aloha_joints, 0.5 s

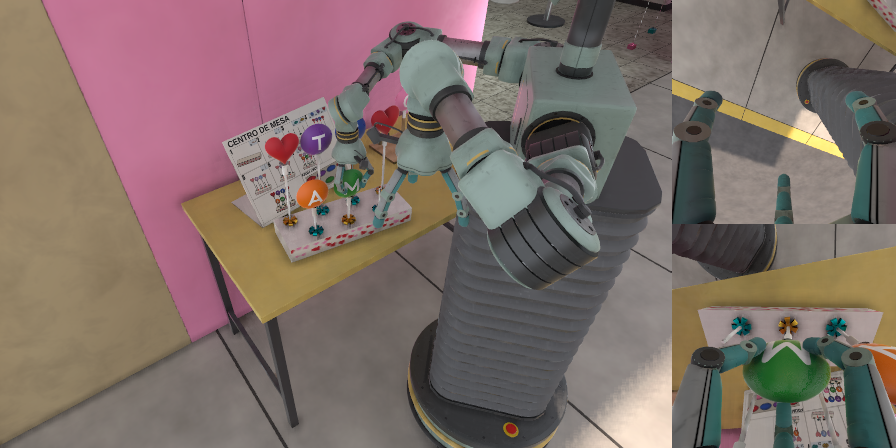R joints 93 17 -109 90 120 -86 85, 506 -55 205, -4 0 -100, 98 19 -4, 50, tips 0 -32 146, 28 17 146, -30 17 146. L joints 152 72 -115 131 -102 132 -63, 277 342 483, 0 1 -100, 26 -97 0, 142, tips 0 82 146, 71 -41 147, -71 -41 147. Torso joints 453. Base. Camera 229 967 988, 23 -71 -66, -96 -27 -4
[2.649, 1.255, -2.000, 2.289, -1.781, 2.296, -1.106, 1.00, 0.000, 0.082, 0.146, 0.071, -0.041, 0.147, -0.071, -0.041, 0.147, 1.623, 0.300, -1.901, 1.563, 2.096, -1.505, 1.480, 0.35, 0.000, -0.032, 0.146, 0.028, 0.017, 0.146, -0.030, 0.017, 0.146, 0.453, 0.000, 0.000, 0.000]

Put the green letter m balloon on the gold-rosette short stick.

[2.648, 1.255, -2.000, 2.288, -1.781, 2.297, -1.106, 1.00, 0.000, 0.082, 0.147, 0.071, -0.041, 0.147, -0.071, -0.041, 0.147, 1.615, 0.280, -1.895, 1.488, 2.165, -1.541, 1.428, 0.25, 0.000, -0.030, 0.147, 0.025, 0.017, 0.146, -0.024, 0.013, 0.145, 0.453, 0.000, 0.000, 0.000]
